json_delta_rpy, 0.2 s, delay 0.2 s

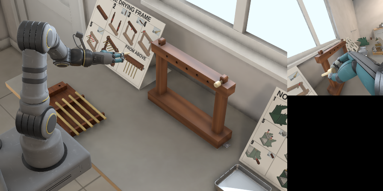R 487 114 259, 91 11 -39, 17 -98 11, 10, tips 11 24 104, 18 48 105, 4 47 105. Base. Camera -356 -970 1280, 49 56 -67, 74 -67 -2

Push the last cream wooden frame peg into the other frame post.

{"arm": {"position": {"x": 10.3, "y": -23.8, "z": 7.5}, "rotation": {"roll": 2.4, "pitch": -5.7, "yaw": -2.7}, "grip": 0.00, "thumb": {"thumb_x": 1.7, "thumb_y": 0.1, "thumb_z": -0.1}}}
